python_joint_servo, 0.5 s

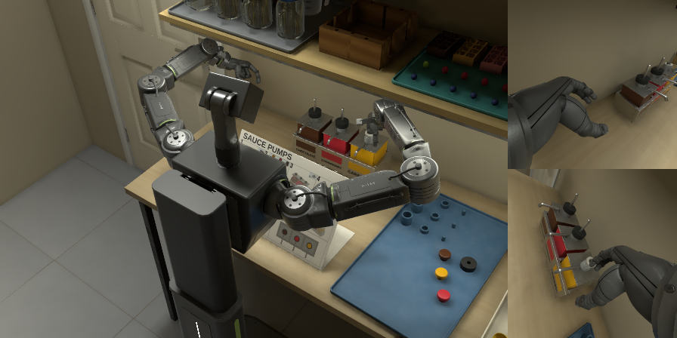R joints 111 53 -103 104 95 -54 13, 549 -163 245, 1 0 -100, 77 63 1, 59, tips 12 3 105, 20 75 105, 5 75 105, -9 33 55, -18 33 50. L joints 100 65 -99 67 140 -63 -11, 580 358 244, -16 -62 -76, -97 26 0, 49, tips 13 -8 104, 20 -70 106, 5 -70 106, -8 -34 55, -18 -33 50. Torso joints 735. Base. Camera -767 -805 1391, 56 50 -66, 62 -78 -6
right.servo_j([1.935, 0.927, -1.800, 1.815, 1.654, -0.938, 0.223])
right.gripper.move(0.059)
right.move_thumb(0.012, 0.003, 0.105)
right.move_index(0.020, 0.075, 0.105)
right.move_middle(0.005, 0.075, 0.105)
right.move_ring(-0.009, 0.033, 0.055)
right.move_little(-0.018, 0.033, 0.050)
left.servo_j([1.738, 1.143, -1.736, 1.166, 2.448, -1.097, -0.200])
left.gripper.move(0.049)
left.move_thumb(0.013, -0.008, 0.104)
left.move_index(0.020, -0.070, 0.106)
left.move_middle(0.005, -0.070, 0.106)
left.move_ring(-0.008, -0.034, 0.055)
left.move_little(-0.018, -0.033, 0.050)
torso.move(0.735)
base.move(0.000, 0.000, 0.000)

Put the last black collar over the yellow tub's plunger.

right.servo_j([1.919, 1.233, -1.880, 1.925, 1.570, -0.905, 0.186])
right.move_index(0.020, 0.074, 0.105)
left.servo_j([1.740, 1.143, -1.736, 1.166, 2.446, -1.097, -0.198])
left.move_thumb(0.013, -0.008, 0.105)
left.move_middle(0.005, -0.070, 0.105)
left.move_little(-0.018, -0.032, 0.050)
torso.move(0.734)
